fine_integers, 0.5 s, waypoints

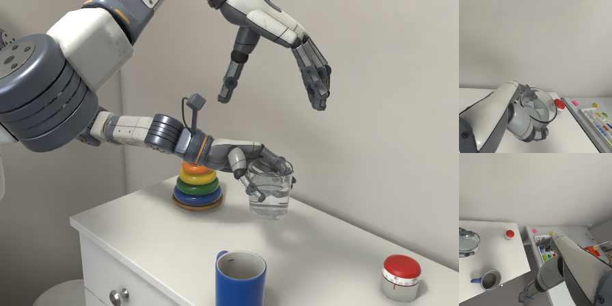R 525 -80 1180, 0 0 -100, 100 0 0, 96, tips 15 -12 123, 21 106 124, 4 106 125, -13 107 122, -28 104 102. L 562 111 951, 62 -61 -48, -72 -69 -6, 63, tips 15 -7 124, 20 -84 125, 4 -86 125, -12 -87 122, -28 -83 109. Camera 459 -736 1383, 2 92 -40, 100 -1 3
52515,-8035,117951,-22195,-22230,6,9600,1493,-1193,12310,2112,10563,12425,394,10619,12531,-1256,10667,12163,-2816,10435,10224,56205,11085,95085,22237,-9976,13501,6272,1470,-731,12408,2043,-8433,12507,401,-8573,12527,-1248,-8676,12180,-2756,-8255,10946

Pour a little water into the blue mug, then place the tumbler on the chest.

52478,-8074,117970,-22202,-22228,3,9600,1493,-1193,12310,2112,10562,12425,394,10618,12531,-1256,10666,12164,-2816,10434,10224,54151,6106,97085,20596,-14056,11758,4843,1679,-3990,11929,2024,-6548,12308,463,-7378,12326,-1243,-8187,12158,-2743,-8196,10953
